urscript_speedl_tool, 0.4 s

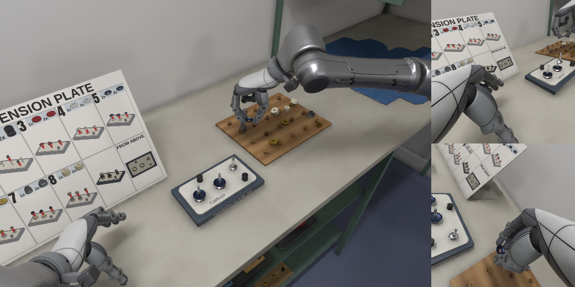R 70 480 613, 0 100 0, -93 0 36, 16, tips 16 33 134, 25 65 135, 6 65 135, -11 45 64. L -206 523 277, 38 89 26, 31 14 -94, 104, tips 9 10 133, 25 -112 135, 6 -113 135, -11 -113 131. Base. Camera 601, -3 68 73, 100 4 0

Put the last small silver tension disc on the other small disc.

speedl(in_tool([0.164, 0.023, 0.001, 0.00, -0.01, -0.24]), a=5) # right
rq_move(253) # right
set_thumb([0.000, 0.000, 0.000]) # right
set_index([0.000, 0.000, 0.000]) # right
set_middle([0.000, 0.000, 0.000]) # right
set_ring([0.000, 0.000, 0.000]) # right
speedl(in_tool([0.000, 0.000, 0.000, 0.00, 0.00, 0.00]), a=5) # left
rq_move(0) # left
set_thumb([0.000, 0.000, 0.000]) # left
set_index([0.000, 0.000, 0.000]) # left
set_middle([0.000, 0.000, 0.000]) # left
set_ring([0.000, 0.000, 0.000]) # left
set_base([0.000, 0.000, 0.000])
